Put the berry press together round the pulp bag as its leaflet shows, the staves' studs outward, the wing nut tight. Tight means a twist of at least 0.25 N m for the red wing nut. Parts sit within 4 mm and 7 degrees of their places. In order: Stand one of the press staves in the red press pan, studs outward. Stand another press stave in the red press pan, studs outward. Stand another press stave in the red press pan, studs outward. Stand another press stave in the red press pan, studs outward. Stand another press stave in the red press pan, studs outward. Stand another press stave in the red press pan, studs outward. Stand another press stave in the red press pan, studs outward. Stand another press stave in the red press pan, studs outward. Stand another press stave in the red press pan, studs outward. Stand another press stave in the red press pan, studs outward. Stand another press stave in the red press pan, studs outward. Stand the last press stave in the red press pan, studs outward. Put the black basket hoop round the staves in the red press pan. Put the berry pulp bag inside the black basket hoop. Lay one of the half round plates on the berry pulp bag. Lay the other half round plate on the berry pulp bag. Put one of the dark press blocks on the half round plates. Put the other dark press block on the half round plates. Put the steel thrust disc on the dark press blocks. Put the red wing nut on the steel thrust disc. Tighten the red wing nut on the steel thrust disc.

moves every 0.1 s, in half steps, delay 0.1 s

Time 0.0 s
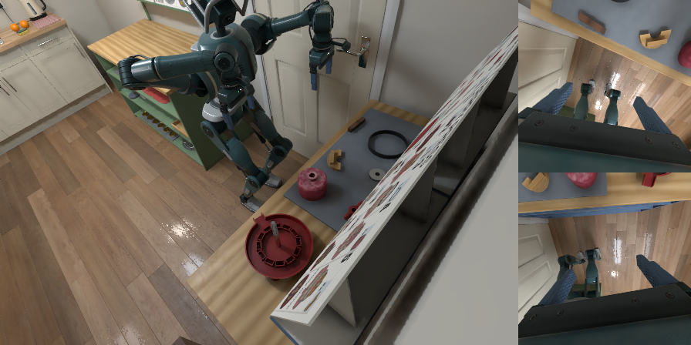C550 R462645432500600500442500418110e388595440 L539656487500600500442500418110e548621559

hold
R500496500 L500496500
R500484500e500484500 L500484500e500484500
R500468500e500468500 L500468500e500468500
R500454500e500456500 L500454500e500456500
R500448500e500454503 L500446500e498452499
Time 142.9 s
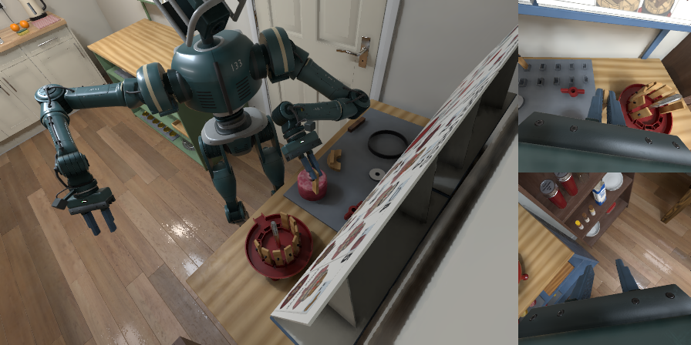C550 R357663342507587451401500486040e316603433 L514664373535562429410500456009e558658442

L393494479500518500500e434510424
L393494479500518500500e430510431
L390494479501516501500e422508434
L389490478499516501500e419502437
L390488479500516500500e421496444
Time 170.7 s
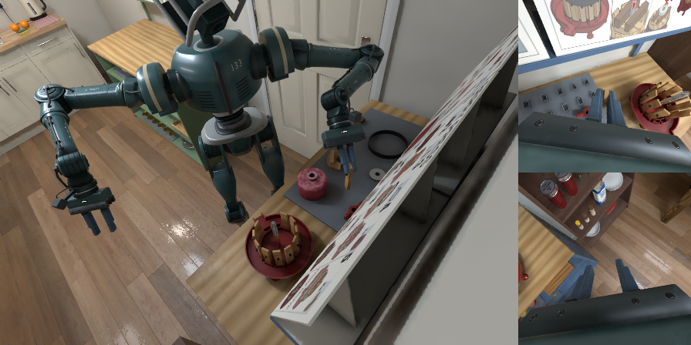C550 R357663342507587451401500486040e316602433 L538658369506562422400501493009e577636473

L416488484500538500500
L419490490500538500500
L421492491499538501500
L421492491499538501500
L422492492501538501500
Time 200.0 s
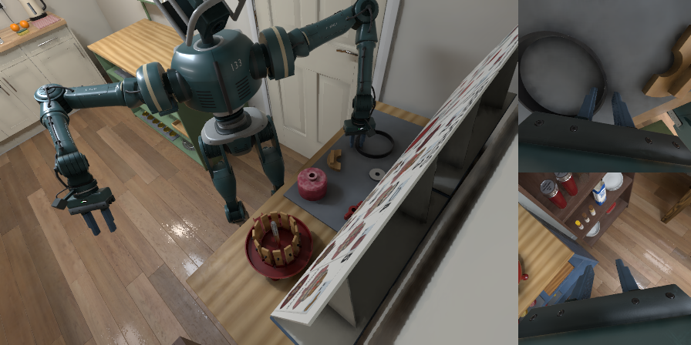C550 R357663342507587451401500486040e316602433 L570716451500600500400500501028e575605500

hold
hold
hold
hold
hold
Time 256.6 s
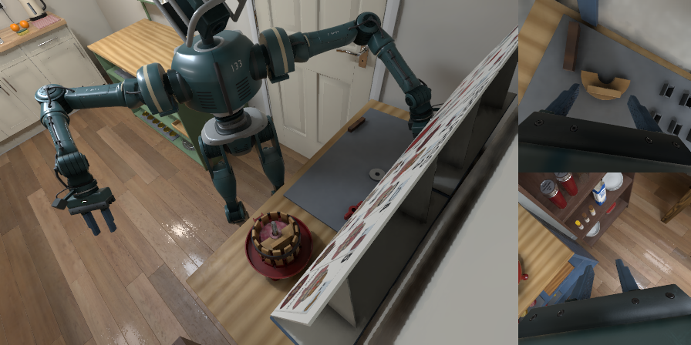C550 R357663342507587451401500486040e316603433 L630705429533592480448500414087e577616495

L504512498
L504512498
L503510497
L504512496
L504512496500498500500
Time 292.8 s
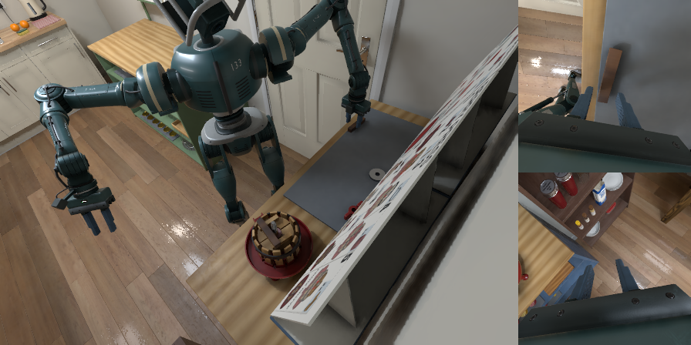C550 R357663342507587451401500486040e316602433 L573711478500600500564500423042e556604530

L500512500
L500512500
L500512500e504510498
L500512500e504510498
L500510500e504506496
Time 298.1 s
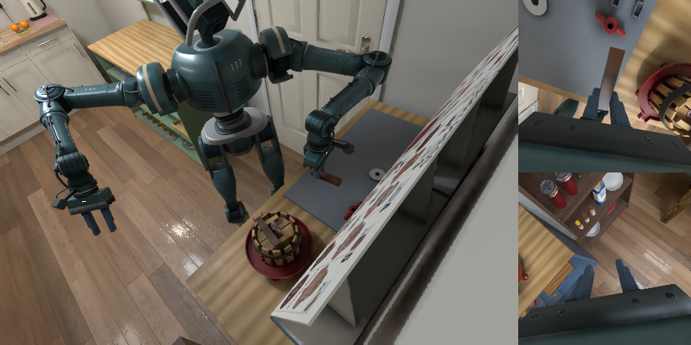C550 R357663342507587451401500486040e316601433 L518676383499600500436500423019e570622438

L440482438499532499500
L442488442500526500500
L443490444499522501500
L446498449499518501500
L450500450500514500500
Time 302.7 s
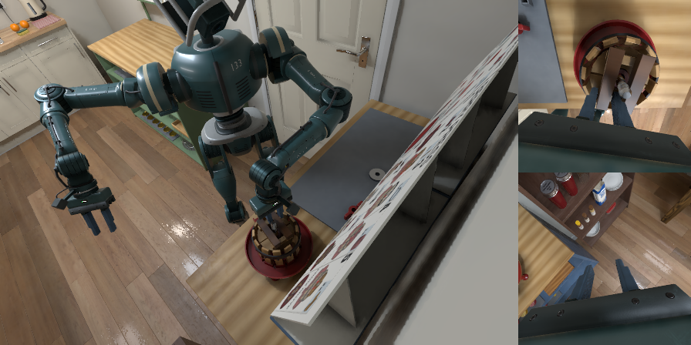C550 R357663342507587451401500486040e316602433 L484681351500600500415501448026e535624406

hold
L499494499
L499488499
L500480500
L500476500
L499472501
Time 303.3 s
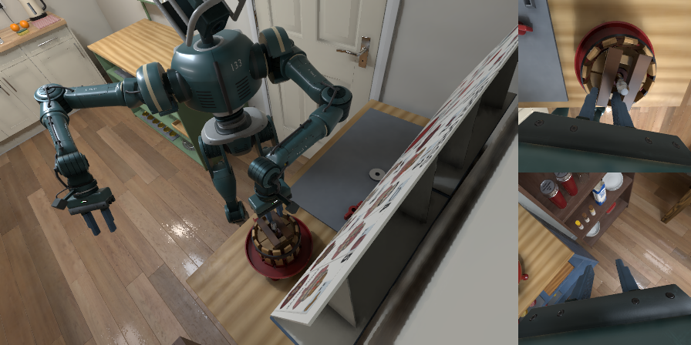C550 R357663342507587451401500486040e316602433 L484677351500600500415500448026e535622406

L499468504500500500506
L510470512
L523476522500498500503
L540488530
L553498534501498501505
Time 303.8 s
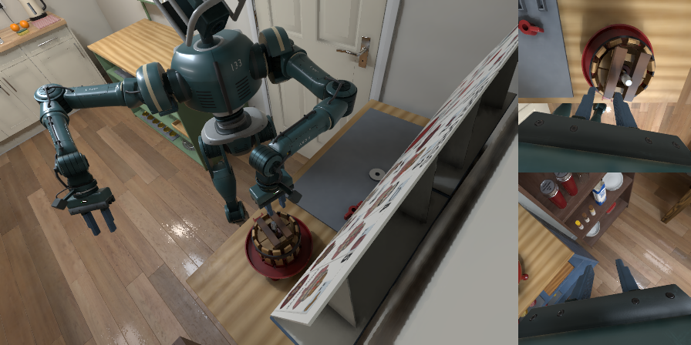C550 R357663342507587451401500486040e316602433 L488670355500600500415500447033e541619408

L563506538501498501500
L568508542500496500505e564498546
Re500500500 L569510543
L569510543500498500505
L573514545501498501500
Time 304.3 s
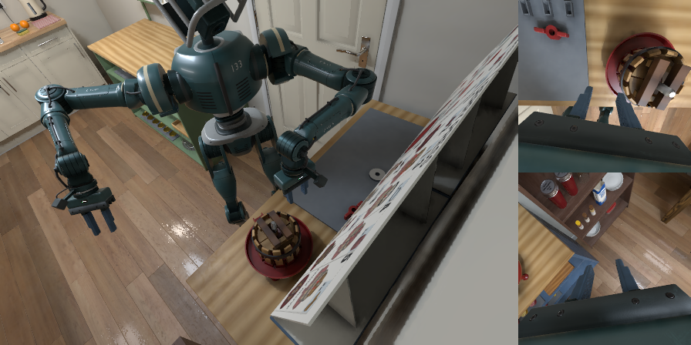C550 R357663342507587451401500486040e316602433 L506672366500600500416500445048e557619421

L578520546503496500504
L579522547501496499500
L578526549500496500505
L578528552500496500500
L578528549500496500504
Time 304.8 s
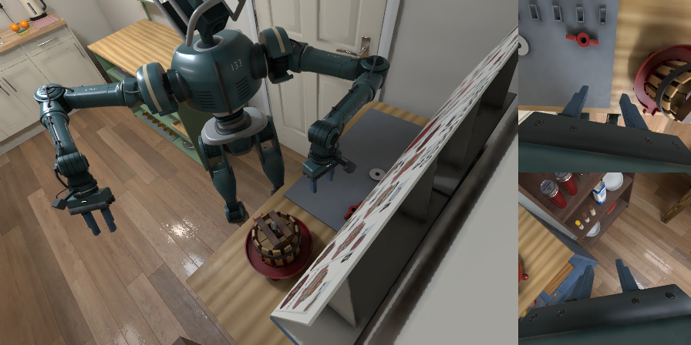C550 R357663342507587451401500486040e316602433 L526678378500600500418500442057e571622440

L579528547
L581526546501496499504
L582526544501496499500
L581528546500496500505
L581528549500496500500
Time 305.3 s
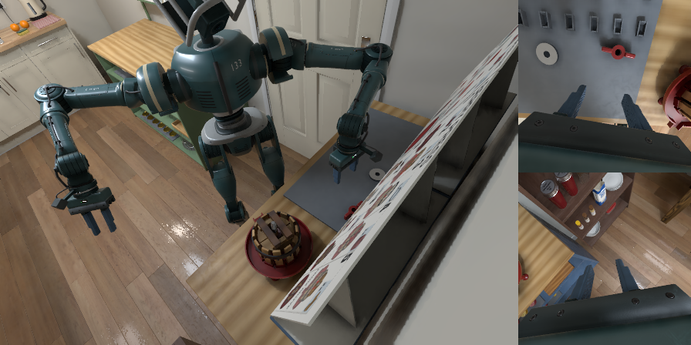C550 R357663342507587451401500486040e316602433 L548686391500600500420500440070e578623459

L579528550500496500504
L579528547500496500500
L578530546500496500503
L575530540
L569530538501498499500
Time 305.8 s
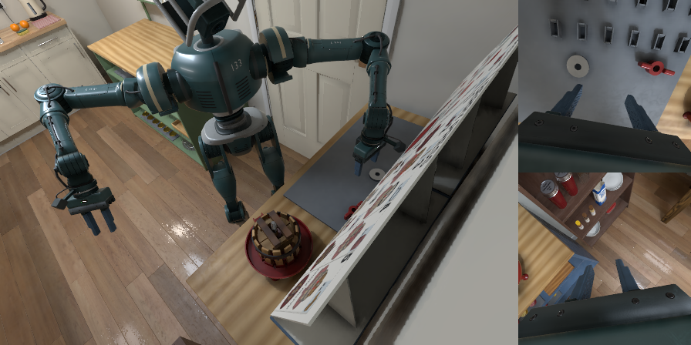C550 R357663342507587451401500486040e316602433 L568694403499600500422499437077e580622476

L557532529
L546538527500498500500
L534540519
L526538513
L516536507
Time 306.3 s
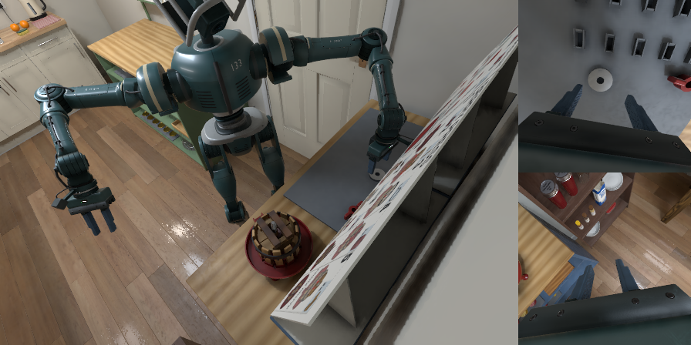C550 R357663342507587451401500486040e316602433 L580703409499600500423500436077e579623480

L507534504
L503532503
L501528501e501500487
L500522500
L499514499
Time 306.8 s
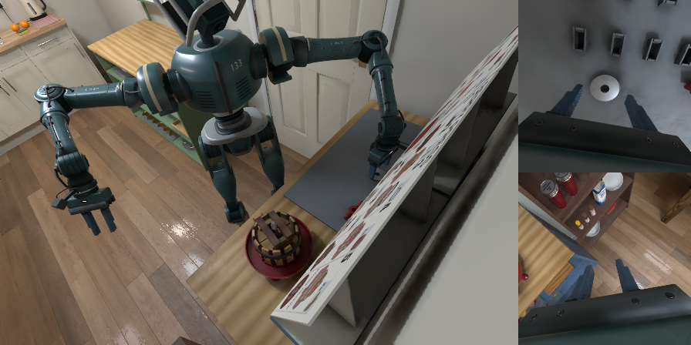C550 R357663342507587451401500486040e316602433 L581711410500600500423500436077e579624478

L499510501
hold
L500500500
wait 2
L500502500
L500506500
L501510501
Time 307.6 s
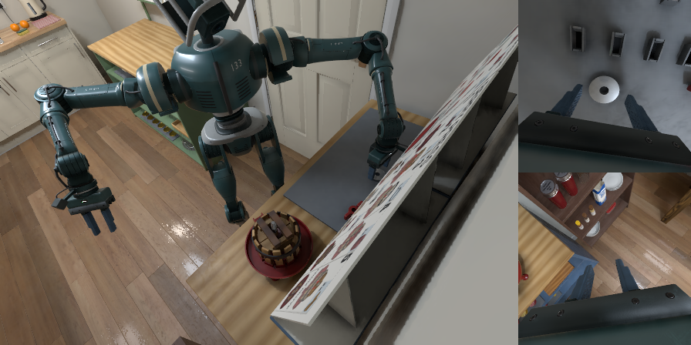C550 R357663342507587451401500486040e316602433 L581712410500600500423500436077e579624477

L501510501
L500510500
L500510500
L500510500
L500508500
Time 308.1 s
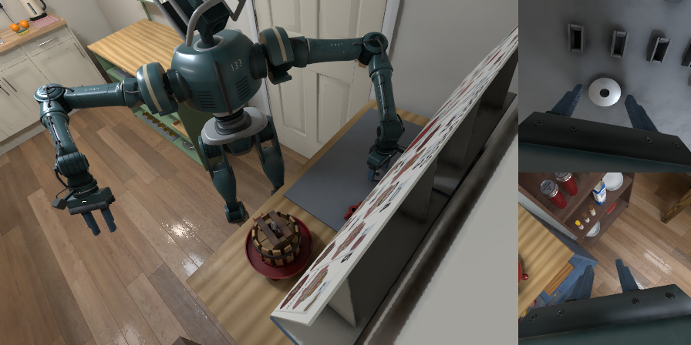C550 R357663342507587451401500486040e316602433 L581715410500600500423500436077e579625476

L499506499
L499506499
L500506500
hold
hold
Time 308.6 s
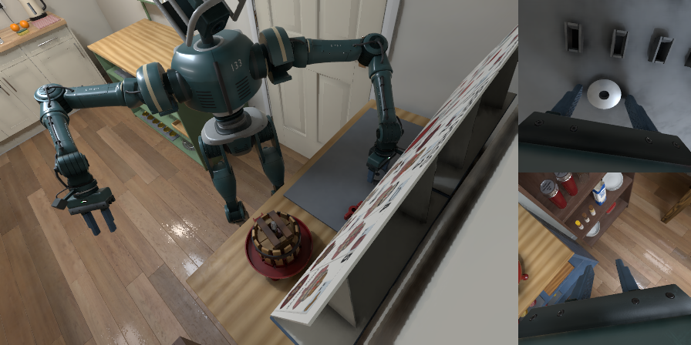C550 R357663342507587451401500486040e316602433 L581717410500600500423500436077e579625476

hold
L500500500500500500460
L500500500500500500460
L500500500500500500460
L500500500500500500460
L500500500500500500460
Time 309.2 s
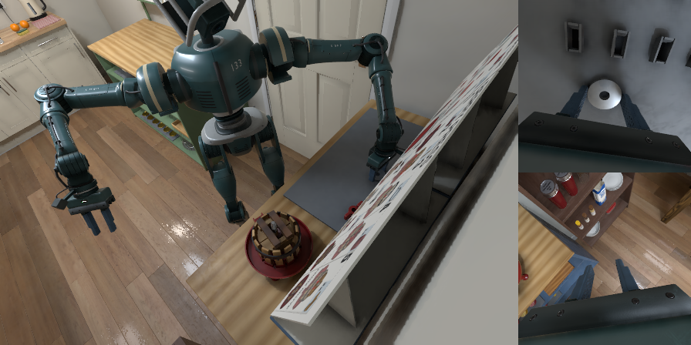C550 R357663342507587451401500486040e316602433 L581717410500600500423500436057e579625476

L500500500500500500490
L500500500500500500490
L500500500500500500490
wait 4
L500494500
L500488500
L500478500
L499470499
L496460496
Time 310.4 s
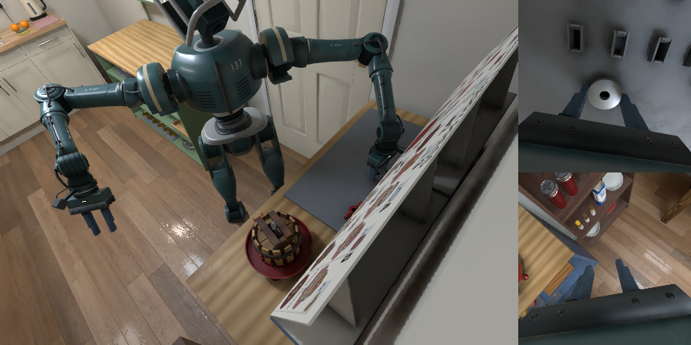C550 R357663342507587451401500486040e316602433 L581714410500600500423500436057e579624477

L493454493
L478452485
L464456477500502500500
L448458468
L440460462500504500500
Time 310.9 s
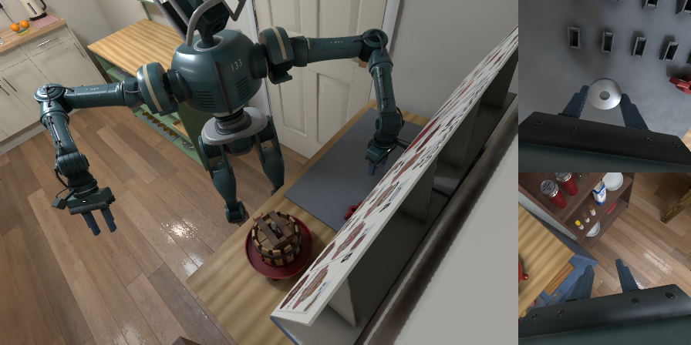C550 R357663342507587451401500486040e316602433 L575702406500600500422500437057e579623476

L437460457
L434458454500502500500
L431456454500502500500
L431456457500504500500
L429456455500504500500e491494442
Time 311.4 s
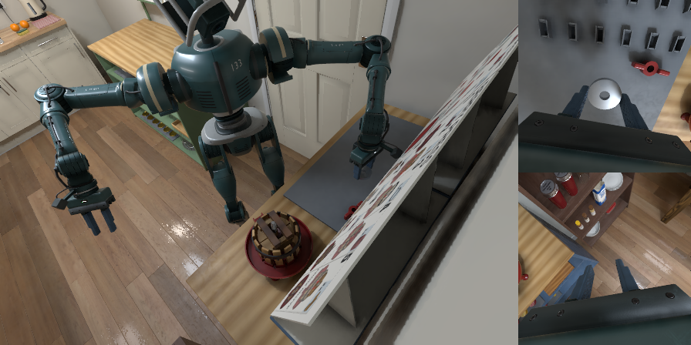C550 R357663342507587451401500486040e316602433 L558692395500600500421500439057e579624464

L429456455e488492437
L428458454500504500500e484492433
L428462454
L428460454499504501500
L429460458
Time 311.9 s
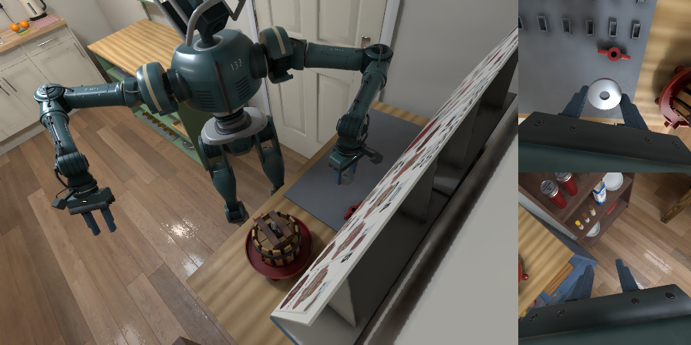C550 R357663342507587451401500486040e316602433 L539681383500600500419500441057e574622447

L429460455500504500500
L431464451
L432470450500502500500e461486433
L435472449499502501500e457484435
L435474452499504501500e453486436
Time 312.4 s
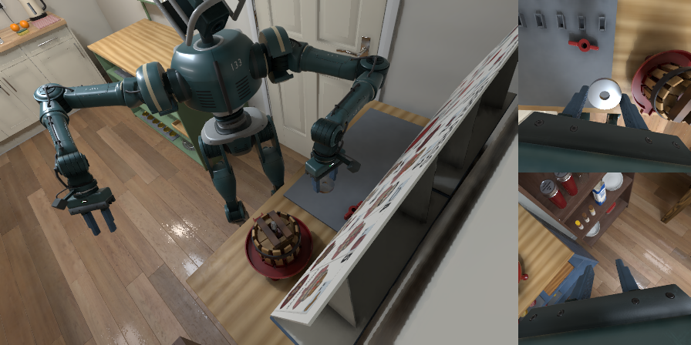C550 R357663342507587451401500486040e316602433 L521672370500600500418500443057e564619429

L435476452500504500500
L435478449500504500500
L435482449
L436484451497504500500
L438484452
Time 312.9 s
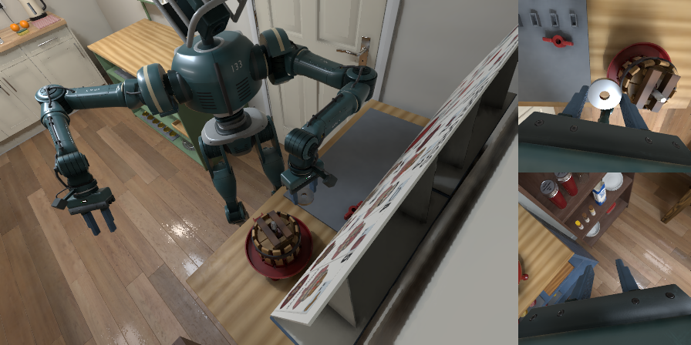C550 R357663342507587451401500486040e316603433 L504666357500600501416500446057e549617414

L442486456500502500500
L447490460500502500500
L454494467
L460498473e458492480
L464502477e463492481
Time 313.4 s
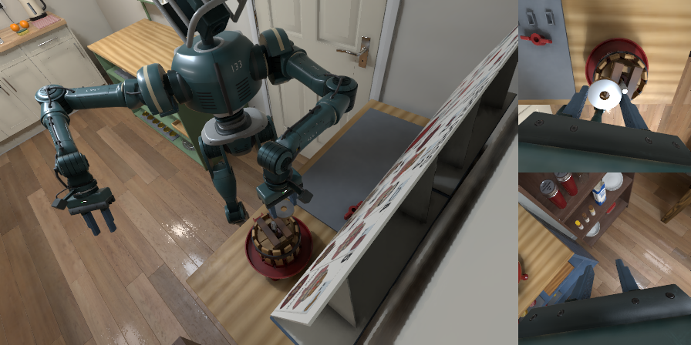C550 R357663342507587451401500486040e316603433 L490664347500600500415500447057e535616405

Re500494500 L467506480
L473510485
L481514488
L491510492
L499512499
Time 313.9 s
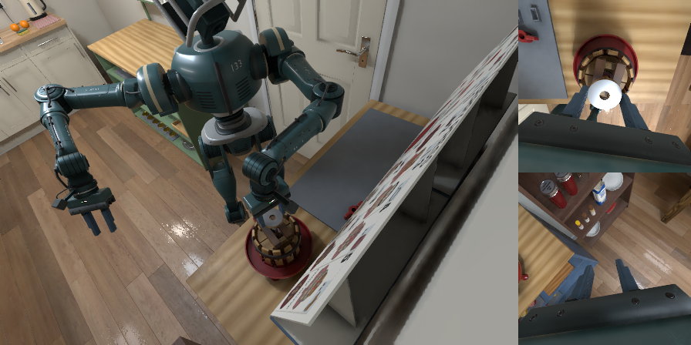C550 R357663342507587451401500486040e316602433 L482666343500600500415500448057e528617402

L501506501
hold
hold
L500500500
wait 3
L500500500
L500504500
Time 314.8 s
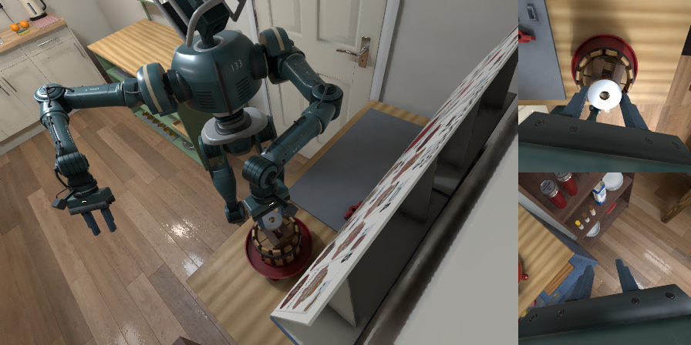C550 R357663342507587451401500486040e316602433 L483668343500600500415500448057e528618402

L501506499
L501508499
L500506500
L500506500
L500504500
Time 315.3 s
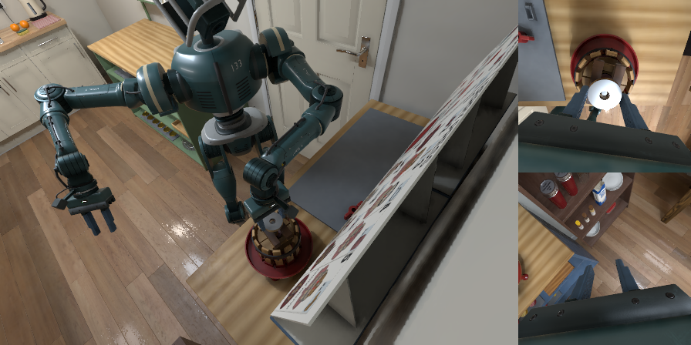C550 R357663342507587451401500486040e316602433 L483670342500600500415500448057e528619402

L500506500
L500506500e500496500
L501508501
L501508501
L500510500
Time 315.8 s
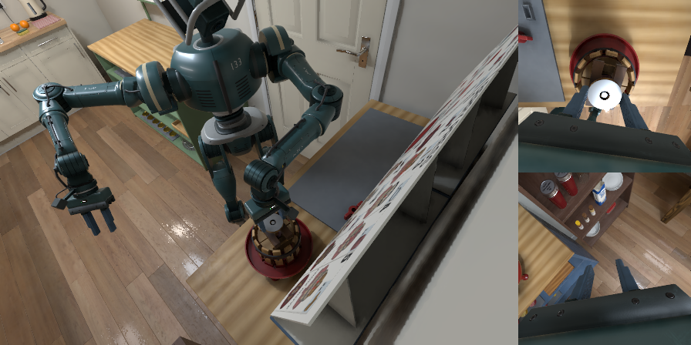C550 R357663342507587451401500486040e316601433 L483672343500600500415500448057e528619403

L501508499
L500510500
L500510500
L500508500
L500508500
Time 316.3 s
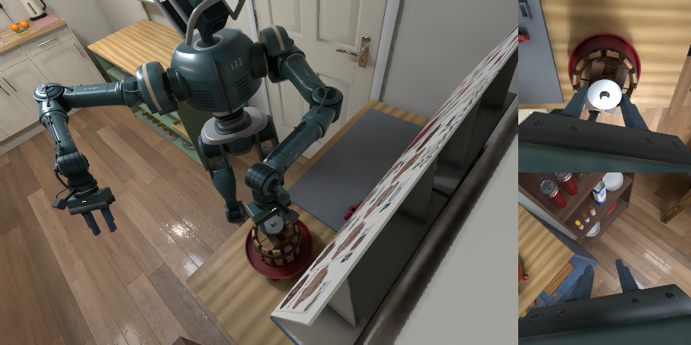C550 R357663342507587451401500486040e316601433 L483675342500600500415500448057e528620403

L500506500
L500504500
L500504500
hold
L500502500
